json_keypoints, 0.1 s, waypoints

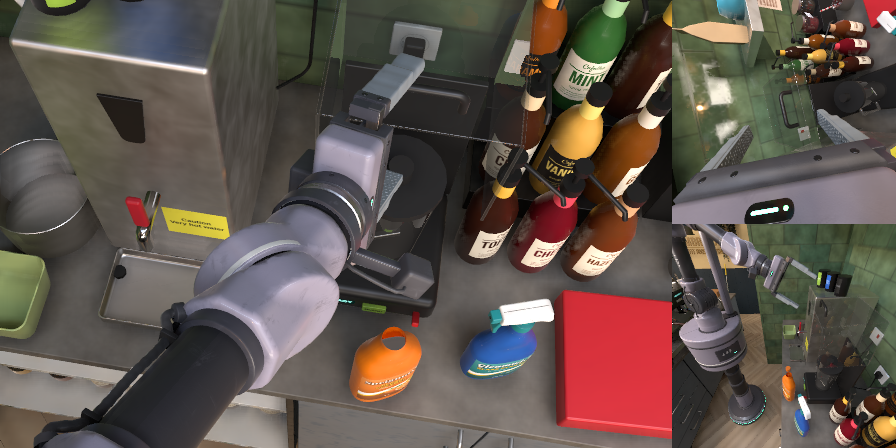R 507 241 681, 80 40 -44, -33 -32 -89, 110. Camera 207 -32 1303, 29 33 -90, 81 -59 4
{"arm": {"points": [411.3, 192.3, 734.3, 528.6, 261.9, 739.2, 486.3, 219.9, 623.7]}}

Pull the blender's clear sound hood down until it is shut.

{"arm": {"points": [415.4, 196.7, 732.3, 526.1, 260.0, 719.5, 496.8, 230.9, 639.5]}}
